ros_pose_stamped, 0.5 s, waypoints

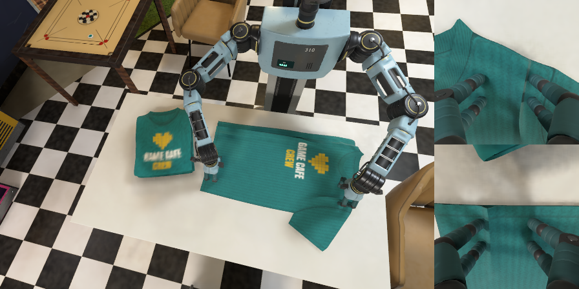R 556 -280 16, 0 0 -100, -100 0 0, 57, tips 18 -37 131, 19 36 131, -19 37 131, -19 -38 131. L 558 286 16, 0 0 -100, 100 0 0, 59, tips 18 38 131, 19 -37 131, -19 -37 131, -19 39 131. Base. Camera 870 -95 1064, -39 -17 -91, -21 97 -10
right_pose: {position: {x: 0.5558, y: -0.2804, z: 0.0155}, orientation: {x: -0.706, y: 0.709, z: 0.000, w: 0.001}}
right_gripper: {position: 0.0570}
right_thumb: {thumb_x: 0.0184, thumb_y: -0.0371, thumb_z: 0.1307}
right_index: {index_x: 0.0186, index_y: 0.0361, index_z: 0.1305}
right_middle: {middle_x: -0.0186, middle_y: 0.0373, middle_z: 0.1307}
right_ring: {ring_x: -0.0186, ring_y: -0.0384, ring_z: 0.1307}
left_pose: {position: {x: 0.5584, y: 0.2865, z: 0.0156}, orientation: {x: 0.708, y: 0.706, z: 0.000, w: 0.001}}
left_gripper: {position: 0.0585}
left_thumb: {thumb_x: 0.0185, thumb_y: 0.0376, thumb_z: 0.1309}
left_index: {index_x: 0.0186, index_y: -0.0371, index_z: 0.1308}
left_middle: {middle_x: -0.0186, middle_y: -0.0369, middle_z: 0.1307}
left_ring: {ring_x: -0.0186, ring_y: 0.0385, ring_z: 0.1308}
base: {forward: 0.0000, left: 0.0000, turn_left: 0.000}

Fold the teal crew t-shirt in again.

right_pose: {position: {x: 0.5432, y: -0.2810, z: 0.0130}, orientation: {x: -0.706, y: 0.709, z: 0.001, w: -0.001}}
right_gripper: {position: 0.0410}
right_thumb: {thumb_x: 0.0184, thumb_y: -0.0284, thumb_z: 0.1312}
right_index: {index_x: 0.0186, index_y: 0.0276, index_z: 0.1309}
right_middle: {middle_x: -0.0186, middle_y: 0.0276, middle_z: 0.1310}
right_ring: {ring_x: -0.0186, ring_y: -0.0323, ring_z: 0.1312}
left_pose: {position: {x: 0.5454, y: 0.2868, z: 0.0130}, orientation: {x: 0.708, y: 0.706, z: -0.002, w: 0.001}}
left_gripper: {position: 0.0410}
left_thumb: {thumb_x: 0.0185, thumb_y: 0.0288, thumb_z: 0.1309}
left_index: {index_x: 0.0186, index_y: -0.0275, index_z: 0.1305}
left_middle: {middle_x: -0.0186, middle_y: -0.0277, middle_z: 0.1305}
left_ring: {ring_x: -0.0186, ring_y: 0.0303, ring_z: 0.1308}
base: {forward: -0.0001, left: 0.0001, turn_left: 0.000}
